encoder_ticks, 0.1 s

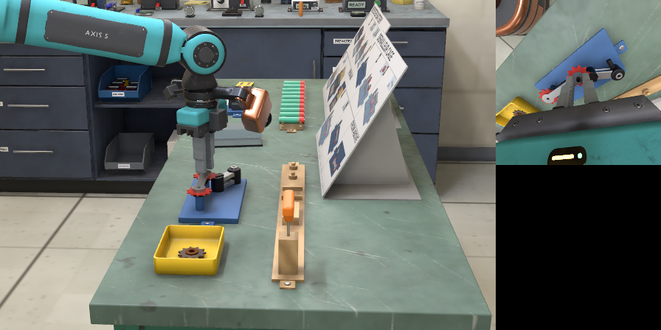R joints -21 -1 104 0 76 46, 608 212 72, 1 0 -100, 43 90 0, 17. Camera 786 -1182 556, -6 94 -33, 100 6 -1
1806,2042,3236,2046,2909,2577,17

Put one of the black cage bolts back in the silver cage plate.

1807,2042,3236,2047,2910,2582,22
